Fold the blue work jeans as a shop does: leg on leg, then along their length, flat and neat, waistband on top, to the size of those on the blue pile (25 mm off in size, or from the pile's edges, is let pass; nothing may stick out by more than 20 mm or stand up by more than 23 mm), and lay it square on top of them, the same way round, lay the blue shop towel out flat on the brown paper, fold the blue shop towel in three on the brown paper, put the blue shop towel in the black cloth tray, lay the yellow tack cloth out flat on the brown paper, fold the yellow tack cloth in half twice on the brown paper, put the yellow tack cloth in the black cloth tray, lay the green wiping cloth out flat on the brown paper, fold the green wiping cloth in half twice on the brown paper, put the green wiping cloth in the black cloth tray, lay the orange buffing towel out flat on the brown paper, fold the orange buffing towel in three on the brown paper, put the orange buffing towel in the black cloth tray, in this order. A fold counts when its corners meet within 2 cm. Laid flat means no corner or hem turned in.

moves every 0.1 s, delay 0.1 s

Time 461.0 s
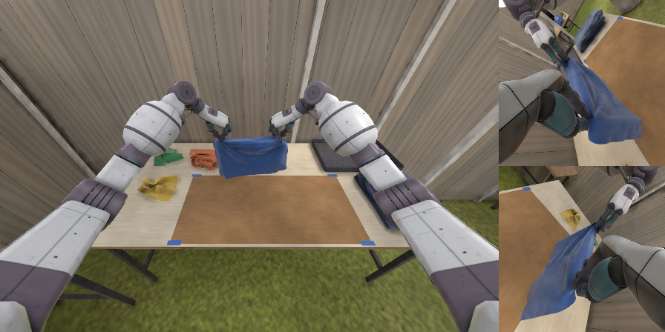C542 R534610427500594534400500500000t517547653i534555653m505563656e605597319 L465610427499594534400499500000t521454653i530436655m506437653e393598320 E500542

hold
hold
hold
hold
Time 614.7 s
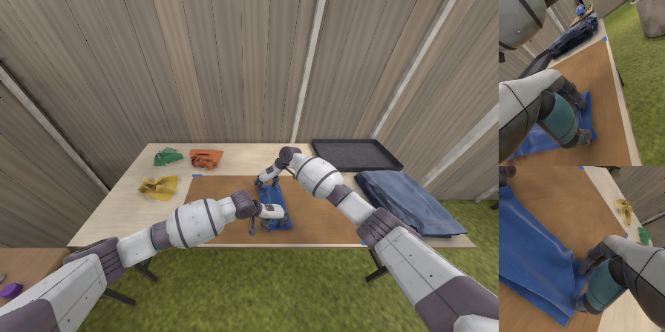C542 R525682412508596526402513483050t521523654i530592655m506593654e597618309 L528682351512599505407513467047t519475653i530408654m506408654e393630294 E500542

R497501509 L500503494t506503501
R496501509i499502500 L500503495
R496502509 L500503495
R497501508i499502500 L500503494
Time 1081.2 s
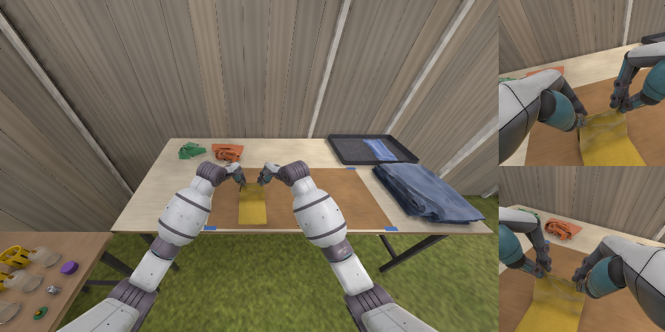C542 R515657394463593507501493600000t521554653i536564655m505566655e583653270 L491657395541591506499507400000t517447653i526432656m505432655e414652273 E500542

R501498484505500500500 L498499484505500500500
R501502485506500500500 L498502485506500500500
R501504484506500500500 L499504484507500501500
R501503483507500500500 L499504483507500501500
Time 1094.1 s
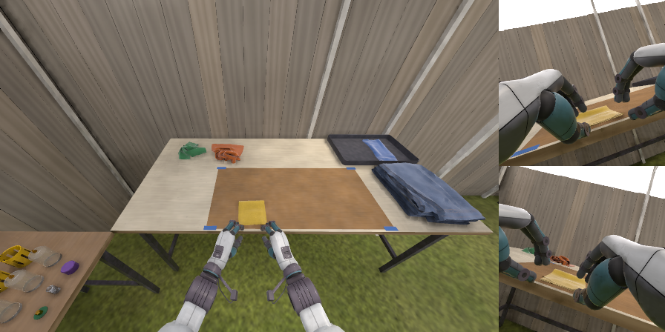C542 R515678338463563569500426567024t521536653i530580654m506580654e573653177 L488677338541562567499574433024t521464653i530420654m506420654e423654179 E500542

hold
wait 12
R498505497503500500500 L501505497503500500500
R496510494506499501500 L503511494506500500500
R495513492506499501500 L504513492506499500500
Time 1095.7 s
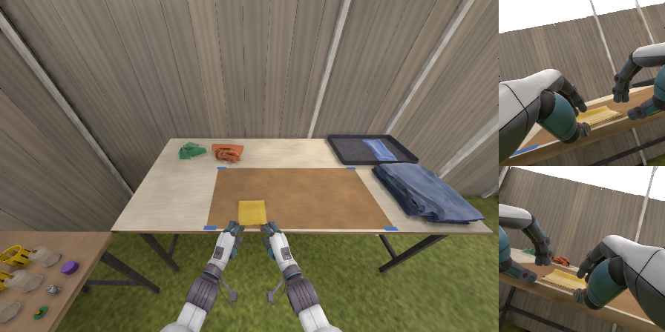C542 R515680337463561570500424565024t521536653i530580654m506580654e572653176 L488679337541560569499576435024t521464653i530420654m506420654e424654179 E500542

R496512493506499501500 L503512493506499501500
R496512493506500500500 L503513494506499501500
R496512493506500500500 L503512494506500500500
R497507496 L502507495
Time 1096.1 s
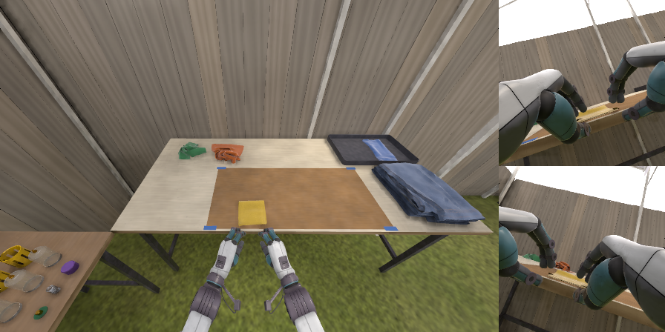C542 R513684334462553576500418558024t521536653i530580654m506580654e567653174 L490684335540553575499582442024t521464653i530420654m506420654e432654175 E500542

L500503498501500500500
hold
R500501500
hold
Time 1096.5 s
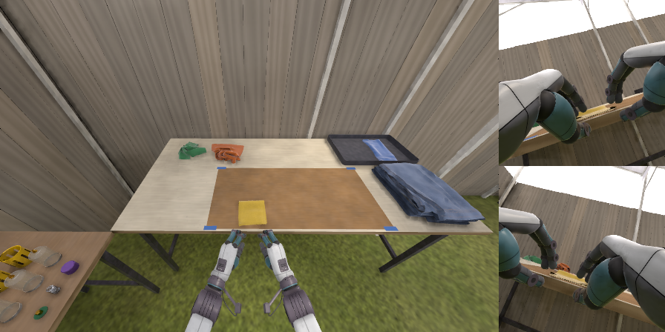C542 R512685334462552577500417556024t521536653i530580654m506580654e566653173 L490685334540551576499583444024t521464653i530420654m506420654e435654174 E500542

hold
Lt500491501i500492501m500492500
Li500486502m501489502
Lt500489500i500486502m501487504
Lt500494499i501486501m501486503
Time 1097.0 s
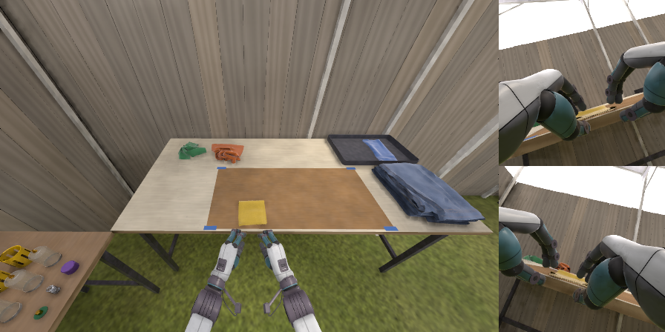C542 R512686334462552577500417556024t521536653i530580654m506580654e566653173 L490685334540551576499583444025t521458654i530413655m506414655e435654174 E500542

Li501486500m500486502
Li501486500m500486502
Li500486499m500486501
Li500486498m500486500
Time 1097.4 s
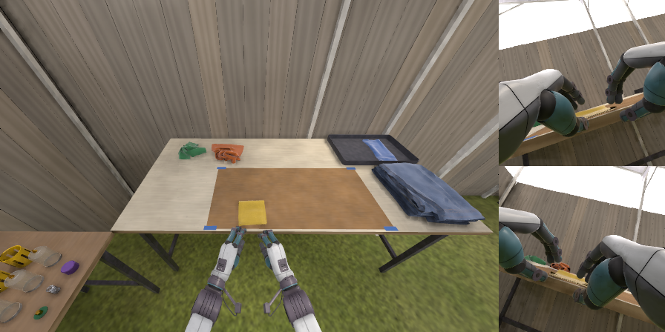C542 R512686334462552577500417556024t521536653i530580654m506580654e566653173 L490685334540551576499583444037t521452653i531394656m507396658e434654174 E500542

Li500486498m500486500
Li501486497m500486499
Lt500499500i501486497m500486499
Li501487496m500486498
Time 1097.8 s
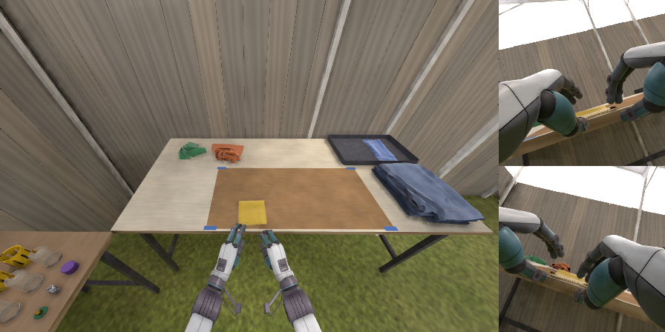C542 R512686334462552576500417556024t521536653i530580654m506580654e566653173 L490685334540551576499583444054t521453653i531377654m506379659e434654174 E500542

Rt500510500i500508500m500508500 Li501487495m500486497
Rt500509500i499511501 Li501487494m500486496
Rt500510500i499514502m500513504 Li501487494m500486496
Rt500506500i500514501m500513503 Lt500499499m499486495
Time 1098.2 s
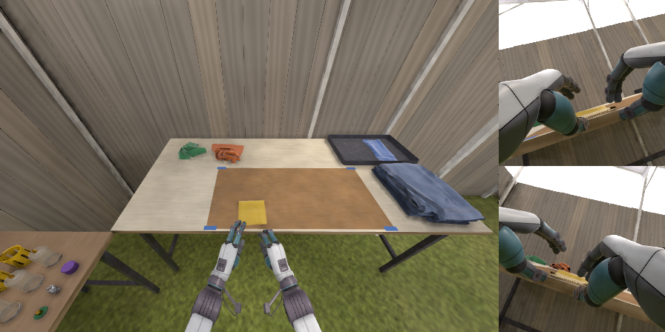C542 R512686334462552576500417556024t521542653i530586655m506586654e566653173 L490685334540551576499583444071t521452653i532360648m506361656e434654174 E500542

Ri501514501m500514503 Li500495497m499487494
Ri501514500m500514502 Li500496498m500490495
Ri501514499m500514501 Lt501499500m500494497
Ri501514499m500514501 Lt501499500i500499500
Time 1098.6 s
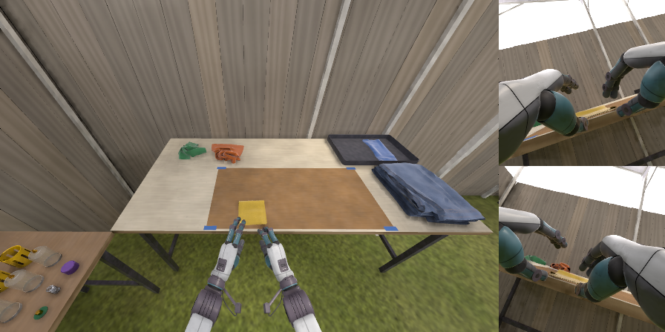C542 R512686334462552576500417556035t521548654i530604656m506602658e566653173 L490685334540551576499583444082t521451652i532351644m506345649e435654174 E500542

Ri501514498m500514500 Li500498499
Ri501514497m500514499 Lt500501500
Ri501514497m500514499 Lt499502501
Ri501514496m500514498
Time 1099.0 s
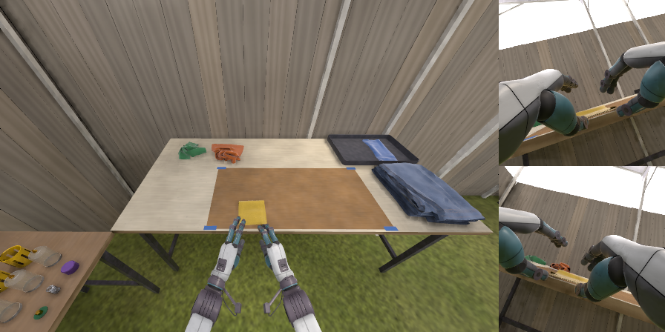C542 R512686334462552577500417556053t521548653i531621654m506620659e566653173 L490685334540551576499583444084t522450652i533348642m506342648e435654174 E500542

Ri501513495m500514497
R500501500i501513495m500514497 L501501501t500501500
R499506503i501512495m500514496 L501507503
R498512505t501501499m500514495 L502513505
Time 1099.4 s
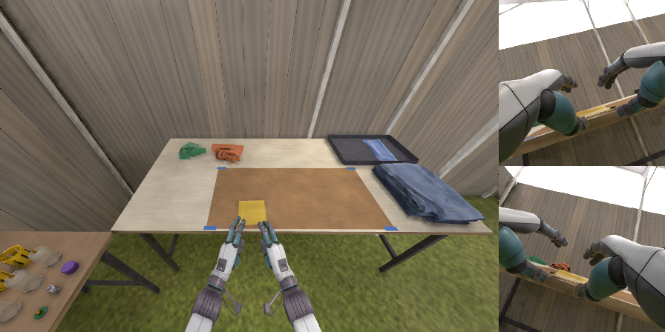C542 R512686334462552576500417556070t521548653i532639649m506638656e566653173 L490685334540551576499583444087t521452653i533347642m506342648e435654174 E500542

R498515506i500508496m500513495 L502516506
R498516506i500506497m500512495 L502517506
R498516506t500501499i500506497 L502517506
R498515507 L502516506
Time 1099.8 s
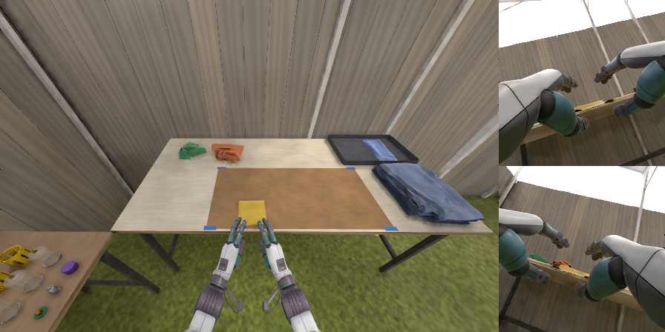C542 R512692336462552577500417556083t522549653i533650644m506655650e564655177 L491692336540551576500583444087t521452653i533347642m506342648e437656178 E500542

R499513510 L502513509
R500509513 L501510513
R500507515t500499501 L500508515
R500508515t500498501 L500508515
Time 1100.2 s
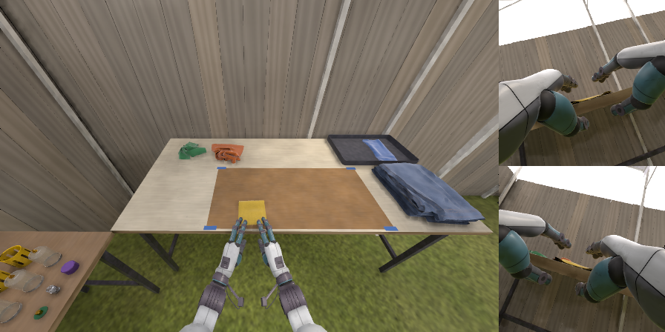C542 R511697340462552577500417556085t522550652i533652643m506658649e563657182 L492698341540551576499583444087t521453653i533347642m506342648e438658183 E500542

R500507516 L500507516
R500508515t500499501 L500507515
R500505509 L500504509
hold
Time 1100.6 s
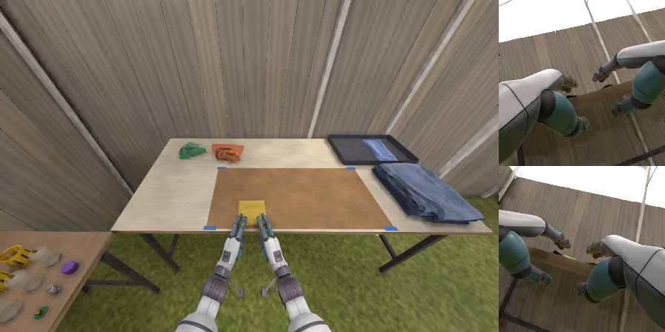C542 R511701347462552577500417556087t522548653i533652643m506658649e562660189 L492701347540551576499583444087t521452653i533347642m506342648e439660190 E500542

L500499500
R500499500
L501500500
R500503501 L501503500e506500499
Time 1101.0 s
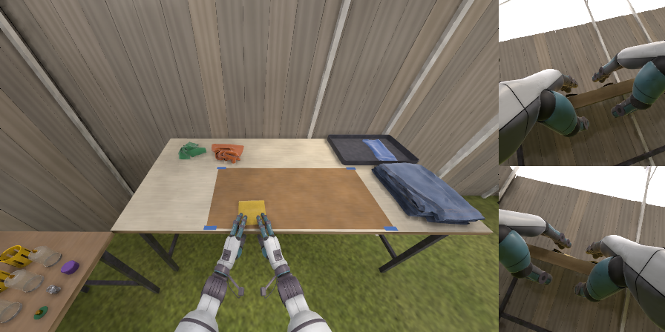C542 R511701348462552577500417556087t522548654i533652643m506658649e562660190 L492701348540551576499583444087t521452653i533347642m506342648e439660191 E500542

R501507500 L500506500
R501508500 L500507500
R500508500 L500507500
R499508501 L500507500
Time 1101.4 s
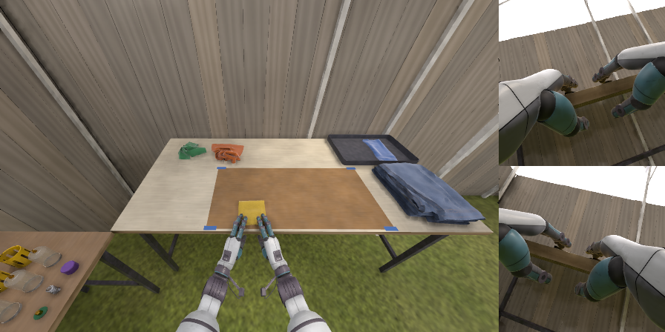C542 R511703348462552576500417556087t522548654i533652643m506658649e562660190 L492703348540551576499583444087t521452653i533347642m506342648e440661191 E500542

R500508501 L499507501
R500505500 L500504501
hold
Rm500499500
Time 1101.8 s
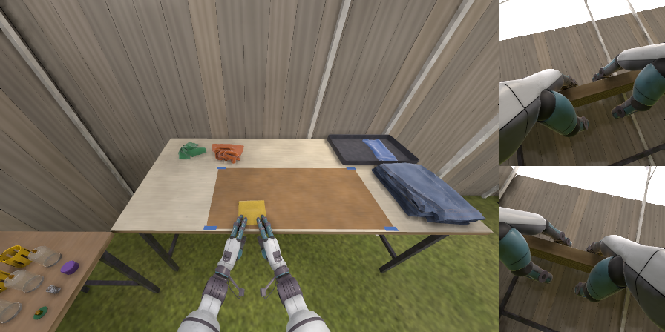C542 R511706348462552577500417556088t522548654i533652643m506659648e561661192 L492706348540551576499583444088t521452653i533347642m506342648e441661192 E500542

hold
hold
Le491500501
Le483500504
Le480500505
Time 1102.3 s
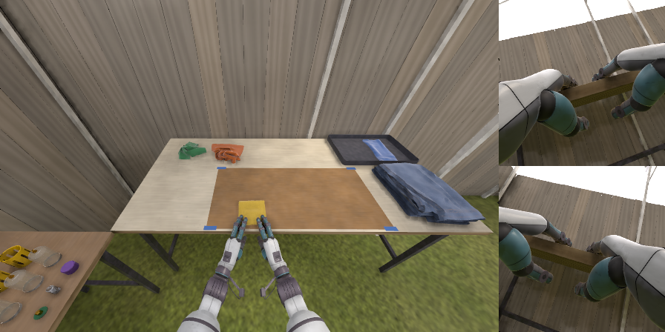C542 R511706348462552577500417556088t522548654i533652643m506659648e561660192 L492706348540551576499583444088t521452653i533347642m506341648e440661192 E500542

Le480500506
Le480500506
Le480500507
Le481499507
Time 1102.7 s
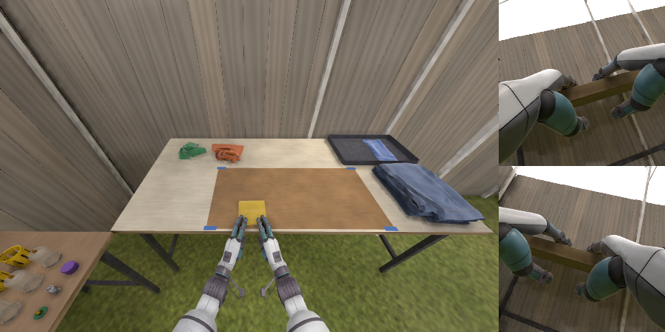C542 R511706348462552577500417556088t522548654i533652643m506659647e561660192 L492706348540551576499583444088t521452653i533347642m506341648e431661195 E500542

Le481499508
L500500500e480498509
R500501497 L499501497e484498505
R500500494 L499500494
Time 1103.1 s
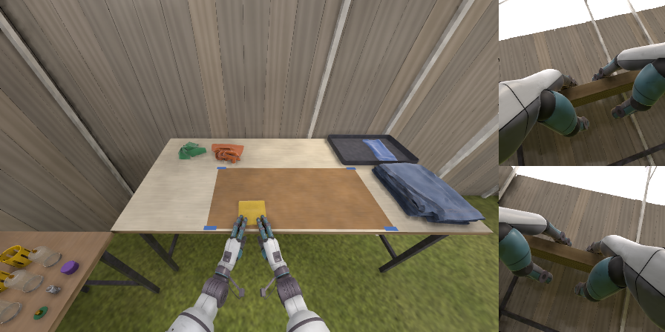C542 R511706348462552577500417556088t522548654i533652643m506660647e561660192 L492706348540552576499583444088t521453653i533347642m506341647e423661198 E500542

R500500490 L501501491
R501499490 L501500491
R501500490 L500500491
R500501490 L500500491
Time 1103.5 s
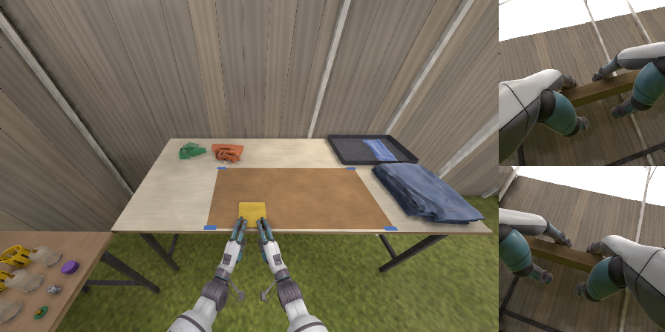C542 R511706345462552577500417556088t522548654i533652643m506659648e561660189 L492706345540551576499583444088t521453653i533347642m506341647e421660197 E500542

R499501490 L500500491
R499500490 L500500491
R500500490 L500500490
R500500490 L500500490
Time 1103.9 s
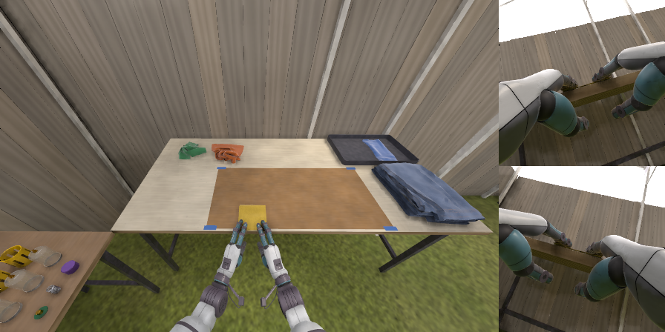C542 R511706340462552577500417556088t522548654i533652643m506659647e561658185 L492706341540552576499583444088t521453653i533347642m506341648e421659193 E500542

R500500490 L500500490
R500500490e498497491 L500500491
R500500489 L500500491
R500500489 L500500490
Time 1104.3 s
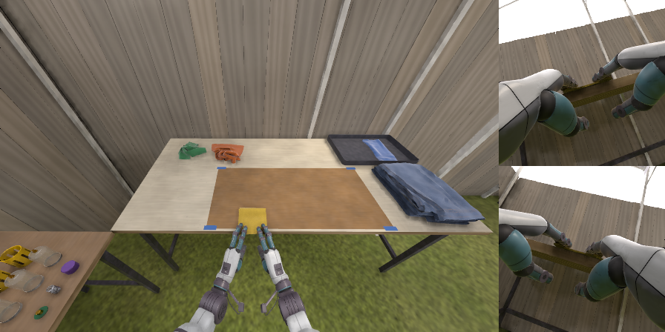C542 R511706336462552576500417556088t522548654i533652643m506659648e561657181 L492706337540551576499583444088t521453653i533347642m506341648e420657189 E500542

R500500493 L500500492
R500500497
hold
hold
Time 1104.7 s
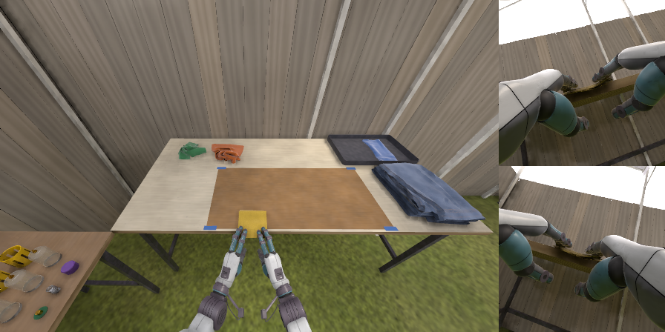C542 R511706332462552577500417556088t522548654i533652643m506659648e561656178 L492706333540551576499583444088t521453653i533347642m506341648e420656187 E500542

hold
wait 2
L500501500
hold
hold
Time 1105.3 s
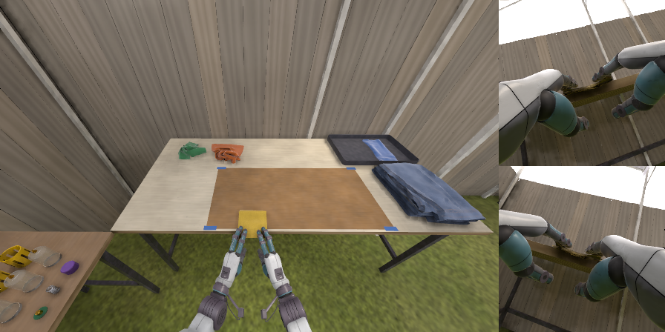C542 R511706332462552577500417556088t522548654i533652643m506659648e561656178 L492706333540551576499583444088t521453653i533347642m506341648e420657187 E500542

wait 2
R500494500 L500494500
R500487501 L500488500
R502486503 L499486502
R504487504 L498487504
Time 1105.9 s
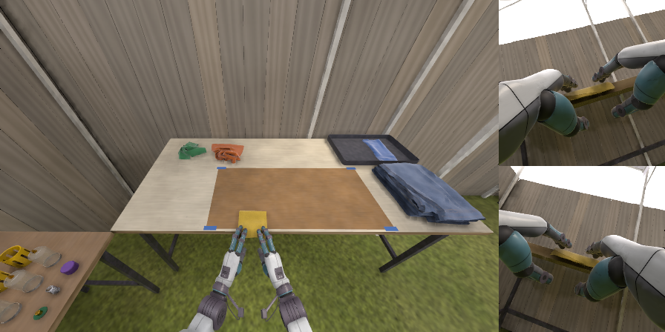C542 R511703332462552576500417556087t522548654i533652643m506658648e561655177 L492703333540552576499583444088t521453653i533347642m506342648e420656186 E500542

R505488506 L498488505
R505488507 L497489506
R504488507 L497489506
R504487507 L498489506
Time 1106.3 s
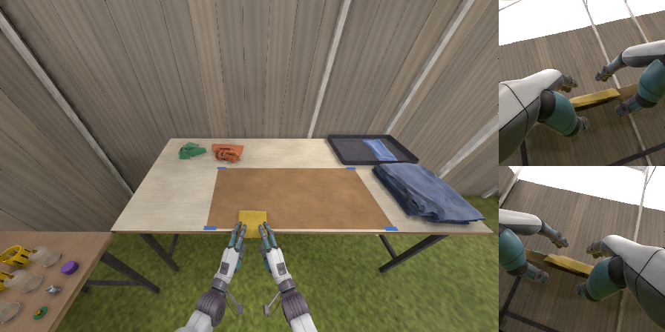C542 R513698335462552576500417556087t522548654i533652643m506658648e564655177 L491698335540552576499583444088t521453653i533347642m506342648e419656185 E500542

R503489508 L498491507
R502492509 L499492510
R501493512 L499493512
R501493513 L500493512
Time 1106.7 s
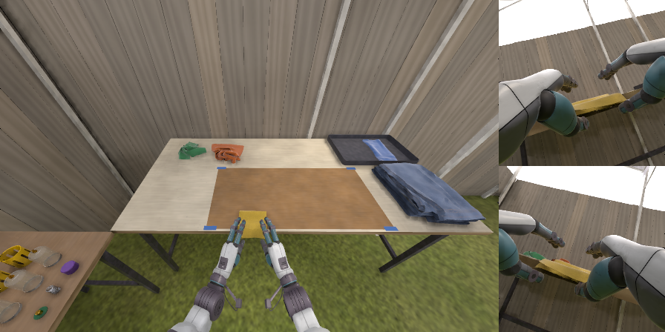C542 R514693338462552576500417556087t522548654i533652643m506658648e566656179 L490694339540552576499583444088t521453653i533347642m506342648e419656187 E500542

R500491510 L500491509
R500490505 L500487505
R500488501 L499486502
R499487500 L499486500
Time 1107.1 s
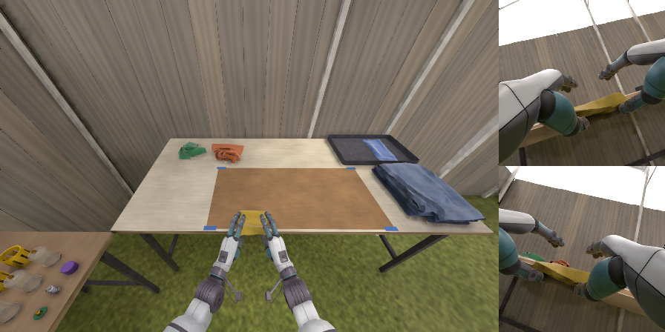C542 R515690342462552576500417556087t522548654i533652643m506658648e567657182 L490690343540552576499583444088t521453653i533347642m506342648e420657188 E500542

R499492500 L500492500
hold
R500500500
hold
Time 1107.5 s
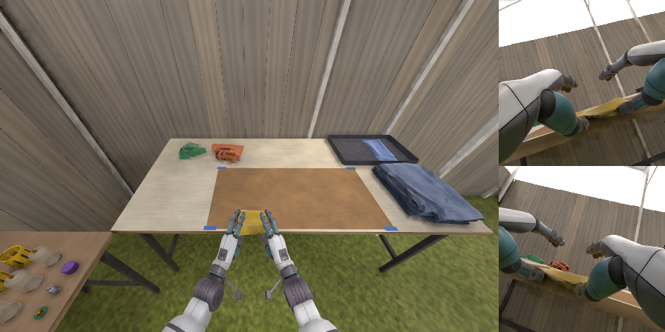C542 R514686343462552576500417556087t522548654i533652643m506658648e568656182 L490686343540552576499583444088t521453653i533347642m506342648e421657187 E500542

Li499509505m500509503
Li498512507m500514506
Li499513506m499514505
Li499513505m499514504
